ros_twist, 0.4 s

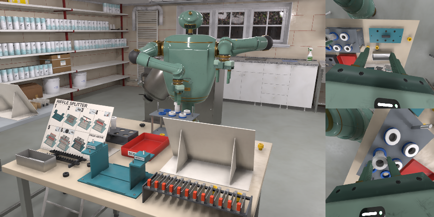R 321 -29 210, 0 0 -100, 85 53 0, 41. L 381 252 375, 0 0 -100, 42 91 0, 58. Base. Camera 2051 271 663, -94 -22 -27, -23 97 1

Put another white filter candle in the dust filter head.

right_twist: {linear: {x: 0.002, y: 0.001, z: -0.026}, angular: {x: 0.00, y: 0.00, z: 0.00}}
right_gripper: {position: 0.035}
left_twist: {linear: {x: 0.000, y: 0.000, z: 0.000}, angular: {x: 0.00, y: 0.00, z: 0.00}}
left_gripper: {position: 0.058}
cmd_vel: {linear: {x: 0.000, y: 0.000}, angular: {z: 0.000}}
